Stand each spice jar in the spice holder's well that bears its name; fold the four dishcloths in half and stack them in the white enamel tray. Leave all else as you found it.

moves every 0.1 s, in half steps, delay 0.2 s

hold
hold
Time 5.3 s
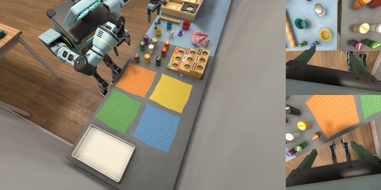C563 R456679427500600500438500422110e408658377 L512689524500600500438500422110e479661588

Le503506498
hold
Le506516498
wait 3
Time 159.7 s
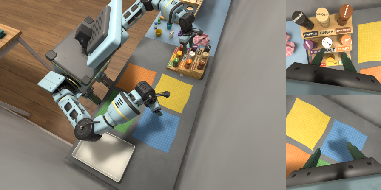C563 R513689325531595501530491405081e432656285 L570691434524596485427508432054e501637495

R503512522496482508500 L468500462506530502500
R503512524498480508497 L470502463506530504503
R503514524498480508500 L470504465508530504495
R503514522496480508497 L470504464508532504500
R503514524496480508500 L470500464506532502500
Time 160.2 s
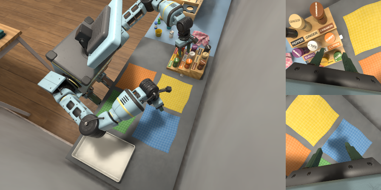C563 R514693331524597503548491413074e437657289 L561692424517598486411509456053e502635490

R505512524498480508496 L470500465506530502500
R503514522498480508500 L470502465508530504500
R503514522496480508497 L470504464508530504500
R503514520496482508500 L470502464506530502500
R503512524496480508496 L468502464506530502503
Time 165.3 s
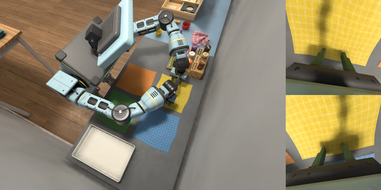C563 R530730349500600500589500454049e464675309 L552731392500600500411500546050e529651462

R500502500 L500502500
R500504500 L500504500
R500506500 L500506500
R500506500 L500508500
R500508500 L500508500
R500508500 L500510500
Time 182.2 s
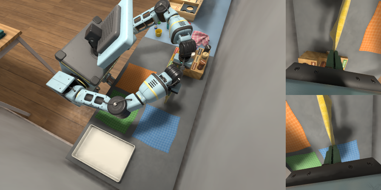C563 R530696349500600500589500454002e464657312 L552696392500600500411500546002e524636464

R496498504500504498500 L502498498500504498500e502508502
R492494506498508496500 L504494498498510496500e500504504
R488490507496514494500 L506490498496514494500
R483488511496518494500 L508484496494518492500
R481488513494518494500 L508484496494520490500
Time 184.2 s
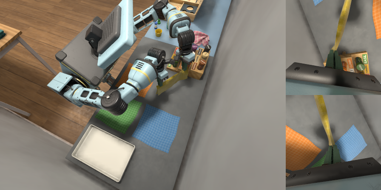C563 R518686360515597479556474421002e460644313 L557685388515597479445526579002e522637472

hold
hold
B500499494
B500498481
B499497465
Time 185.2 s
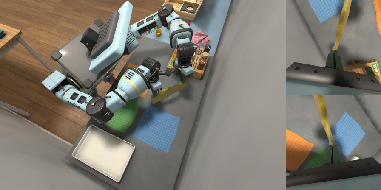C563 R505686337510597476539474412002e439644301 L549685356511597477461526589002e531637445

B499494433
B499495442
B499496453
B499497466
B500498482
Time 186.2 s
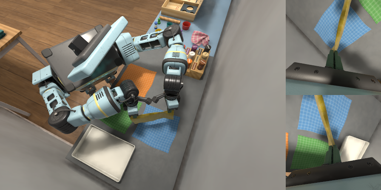C563 R480686310503597475515474404002e408644293 L528685317504597475486526596002e534637408

B500499492
B500499491
B499499490
B499499489
B500499487
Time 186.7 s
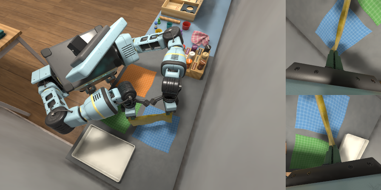C563 R477686307503597474512474404002e405644292 L525685313503597475489526596002e533637404

B500499486
B500499485
B500499485
B500499484
B500498483
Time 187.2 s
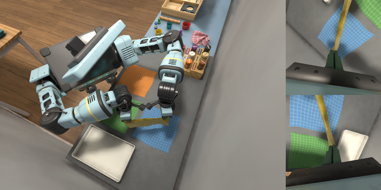C563 R471686303501597474507474404002e399644292 L519685307502597474493526596002e533637397

B499498483
B499498483
B500499482
B500499482
B500498482
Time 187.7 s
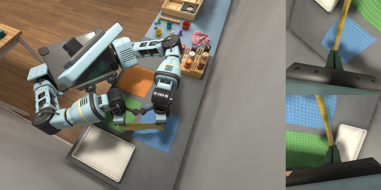C563 R464686298500597474501474403002e391644292 L512685299501597474500526597002e531637389

B500498483
B500499483
B499499483
B499498484
B500498485
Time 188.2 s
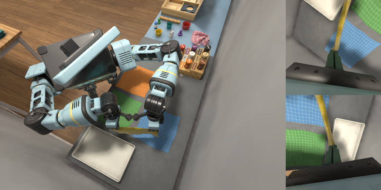C563 R455686293498597474494474404002e381644292 L503685290499597474507526596002e529637377

B500499486
B500499487
B500499488
B500499488
B500499490
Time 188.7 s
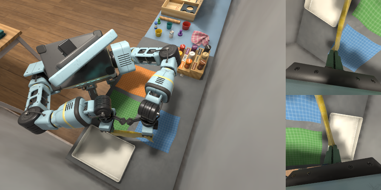C563 R449686290497597474489474404002e375644293 L497685284497597474512526596002e526637370

B500499492
B500499493
B500500494
B500500496
B500500497
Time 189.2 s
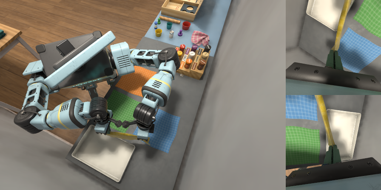C563 R445686288496597475486474404002e371644293 L492685281496597475515526596002e525637366

hold
hold
hold
hold
hold
L500500500
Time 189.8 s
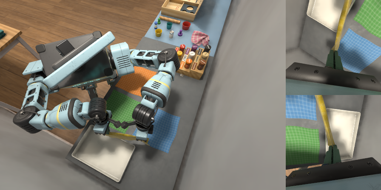C563 R444686288496597475485474404002e370644294 L492685281496597475515526595002e525637365

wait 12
B500498496
B499493483
B498487465
B497481450
B497478444
B497479448
B498484459
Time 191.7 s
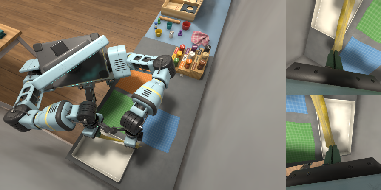C563 R424686282493597475474474407002e348644297 L471685269493597475526526593002e511637347

B499491477
hold
hold
hold
hold
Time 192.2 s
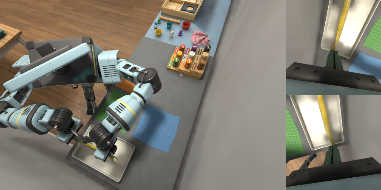C563 R406686279491597476465474410002e335644300 L451685261491597476535526590002e501637337

hold
hold
hold
hold
hold
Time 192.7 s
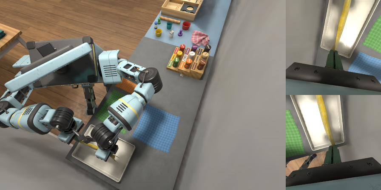C563 R406686279490597476465474410002e335644300 L451685261491597476535526590002e502637337

hold
L500500500
hold
hold
hold
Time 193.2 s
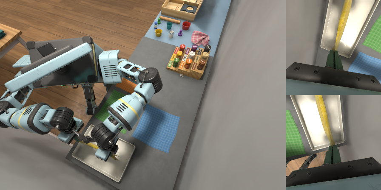C563 R406686279490597476465474410002e335644300 L451685261491597476535526590002e502637337

hold
hold
hold
hold
hold
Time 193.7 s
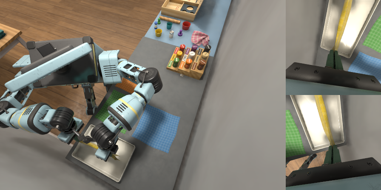C563 R406686279490597476465474410002e335644300 L451685261491597476535526590002e502637337

hold
hold
hold
hold
hold
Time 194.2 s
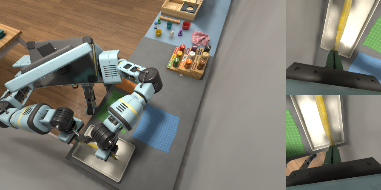C563 R406686279490597476465474410002e335644300 L451685261491597476535526590002e502637337

hold
hold
hold
hold
hold
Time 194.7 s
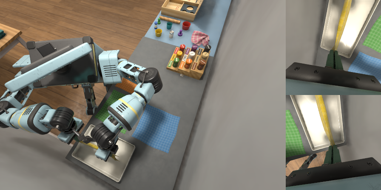C563 R406686279490597476465474410002e335644300 L451685261491597476535526590002e502637337

hold
hold
hold
hold
hold
hold
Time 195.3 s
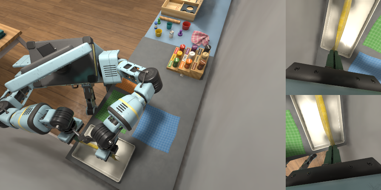C563 R406686279490597476465474410002e335644300 L451685261491597476535526590002e502637337

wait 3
R498502493 L498504493
R495506486497502500500 L495506484497502500500
R491510478496502502500 L493510475496502502500
R489510474495502504500 L491512468493502502500
R489512472493504502500 L489514464493502502500
R489512472493504502500 L489514464493502502500
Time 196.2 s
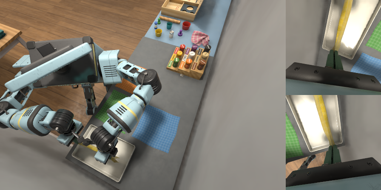C563 R405688275489596474465472411002e335645299 L450687256489596474536529589002e500638334

R489512472493502502500 L491514466493502502500
R489512472493502502500 L491512466493504502500
R490512473495504504500 L491512466493504502500
R490512473495504504500 L491512466493502502500
R491516476495502504500 L493516470493502502500
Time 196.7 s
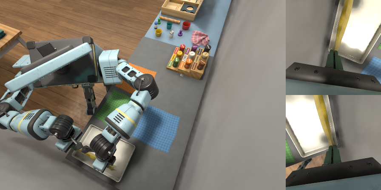C563 R402691267487594469463466414002e334646299 L447691248486594469538534586002e497640330

R491520478493502502500 L493520475493502502500
R494526485495502504500 L495526484494500501500
R495532494495500504500 L499532492494500501500
R500534503496500502500e500510497 L502532501494500501500
R503532510496500502500e501508498 L506532509496500502500
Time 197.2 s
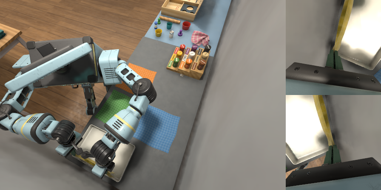C563 R400697262483592464463460416002e334650298 L445697241484592464538539584002e495644326

R505528516e506506499 L511530516496500502500
R507528520499500502500 L513530520
R511526523497502500500 L512526521497500500500
R511526526 L513524522
R511524528499500502500 L514524525497500500500
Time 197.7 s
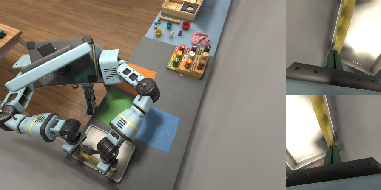C563 R402705266483591461463458418002e335652297 L446705245482590461538543582002e500647330

R510522527498500503500 L515524526
R510522527 L515522526497500500500
R513522527499500502500 L515520526
R509516522499500502500 L512516521497498500500
R505510514499500502500 L508510513
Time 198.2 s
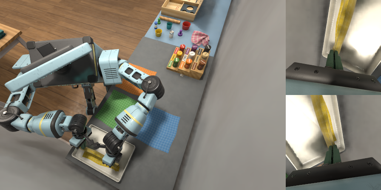C563 R405711272481590460463456418002e338654297 L449711251482590460538544581002e505648334

R501506508 L505504506
L503502502500500500500
hold
hold
hold
hold
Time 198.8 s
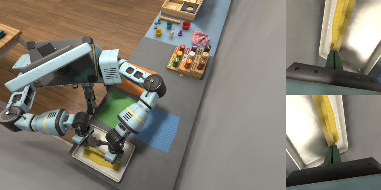C563 R406713274481589459464455419002e339655297 L450713254481589459537545581002e507649336

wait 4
R501504506499500502500 L504504505
R504508511 L507508510e511512508
R508514516 L510514517497500500500e516514515
R510518520499500502500 L512518521
R511520523 L511518523
R511520523497502500500 L509520522
R509520522 L509522522497500500500
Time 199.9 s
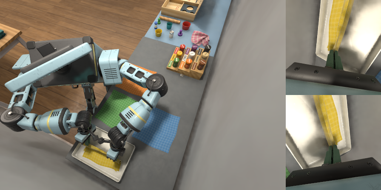C563 R408716277481589458464454419002e342656298 L452715257481589458537546581002e510652339

R509520522499500502500 L511522523
R511520523 L511520523
R511520523497500500500e516504505 L511520523499500502500
R509522522497500500500e516500505 L512522521
R509522522e518508506 L512522521497500500500
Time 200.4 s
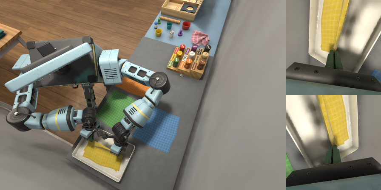C563 R411722284480588457464452420002e347659299 L454721264480588456537548580002e515655345

R509520522499500502500 L510522520
R508520519 L510522520497500500500
R506516515 L508514516
R504512511499500502500 L504510511
hold
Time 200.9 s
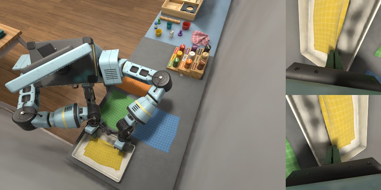C563 R413727289479587455465450421002e351662300 L457727269480587455536550579002e518658350

hold
hold
hold
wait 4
R500498500500500500515
R500494500500500500512
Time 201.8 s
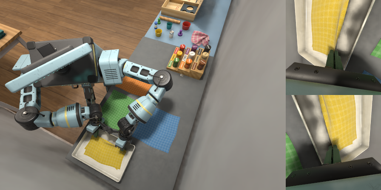C563 R414728290479587455465450421002e352662300 L457728270480587454536550579002e519658350

R500494500
R499494502
R500490503
R504486505e500502500
R504480505e500500500
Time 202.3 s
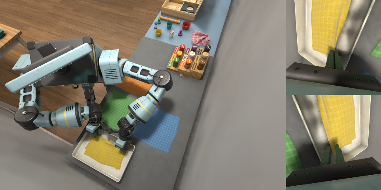C563 R413726291479587455465450421014e351661300 L458728270480587454536550579002e519658350

R500476500e496494499
R492476487
R487482473
R483492462
R481500461
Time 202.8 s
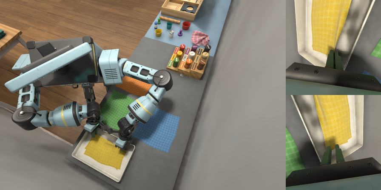C563 R413721288479587455465450421014e349660300 L457728270480587454536550579002e519658350

R484508468
R488512476
R495508486
R499502494
R500500500
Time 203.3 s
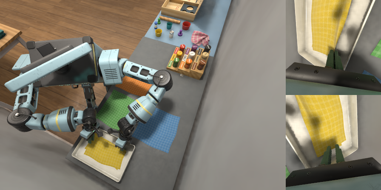C563 R409722281479587455465450421014e345661298 L457728270480587454536550579002e519658350

hold
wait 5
R500512503
R501522506
R501524506
R499522504
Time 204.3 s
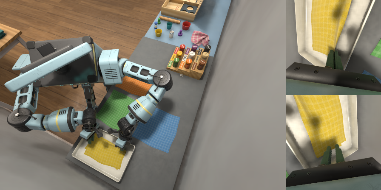C563 R409723281479587455465450421014e345662298 L457728270480587454536550579002e519658350

hold
R500504500
hold
hold
hold
hold
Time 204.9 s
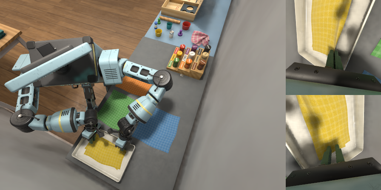C563 R409728282479587455465450421014e346664298 L457728270480587454536550579002e519658350

R500502500
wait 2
R500502500
hold
R499502504
R500502507
R500502510
R500502510
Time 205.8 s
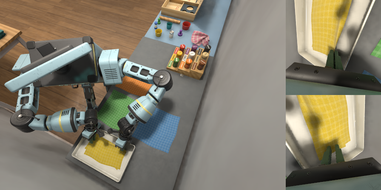C563 R409728282479586455465450421014e346664298 L457728270480587454536550579002e519658350

R500502510
R501502508
R501502506
hold
hold
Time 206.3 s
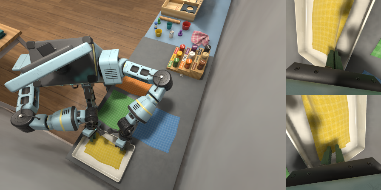C563 R409728285479586454465450421014e346665298 L457728270480587454536550579002e519658350

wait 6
R500500500 L500500500500500500514
R500498500 L502498501500500500512
R500494500 L501496498
R500492500 L500496500
R500492500 L502494501
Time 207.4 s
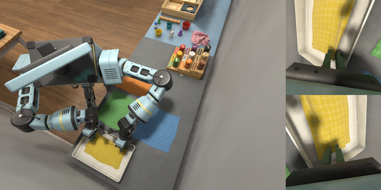C563 R409727285479587455465450421014e346664298 L458728270480587454536550579014e519658350

R500490500 L502492504
R500488500 L502488504
R500486500500500500506 L502486507
R502482501501500498500 L504482508
R504478505504500498505 L503476510500500500505
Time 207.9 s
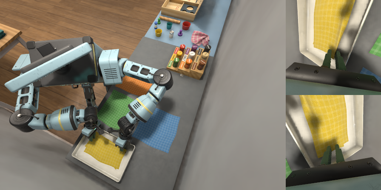C563 R409724285479587455465450421016e346663298 L458725271480587454536550579014e519657352

R507468508505500496500 L504466511
R510458510508502496505 L504456511503500500503e503496512
R512454511508502496500 L502452501508500496500
R513452512508500496505 L497452490511500496508
R510454513509500494500e500462507 L494452485514500495500
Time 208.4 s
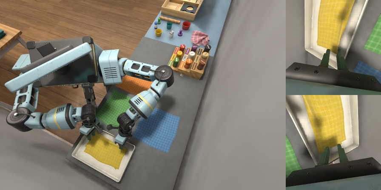C563 R411716287481589459463455419026e345660298 L459716274480587456536549579022e521656355

R509456512509500494500e500452510 L492454487514500495503
R507464508507500498500e501466508 L493462490509500494500
R505478506504500498500e502486504 L496476492505500496500
R505490504e499494502 L498488496504500498500
R502498501500500500504
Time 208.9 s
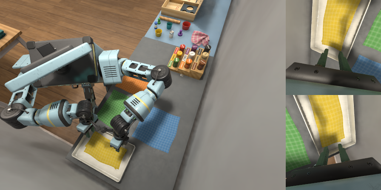C563 R413705290484592465462462416031e345652300 L458705271484592465538539584033e516649349

R500500500 L500500500
hold
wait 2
B501500503
R500500500500500500503 B503499510
B506497520
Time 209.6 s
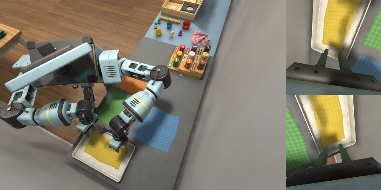C563 R414704290484593466462462416035e346651300 L458704270485593466539537584033e515647349

R500500500500500500497 B509495532
B513494542
B516493551
B518493559
B520492567
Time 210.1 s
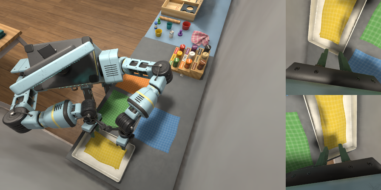C563 R424704290488593464471462412033e357651291 L470704275489593464529537588033e519647360

B522491572
B523490576
B524490577
B525490579
B524490579
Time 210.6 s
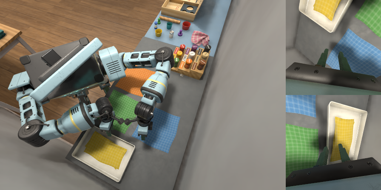C563 R446704292497593462492462408033e378651278 L494704288497593463508537592033e522647381

B523491577
B522491573
B521491568
B519492561
B517493554
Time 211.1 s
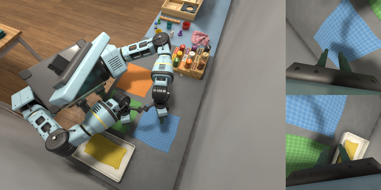C563 R474704303509593463521462410033e417651269 L521704314509593464478537590033e517647413

B514494545
B510495535
B507497524
B504498513
hold
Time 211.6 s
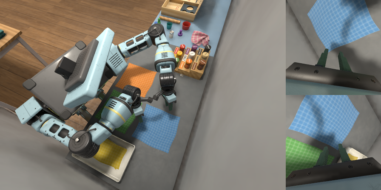C563 R487704312515593465536462415033e433651269 L531704331515593466464537585033e512647426

hold
hold
hold
hold
R502502494502496502504 L500502500502496502504
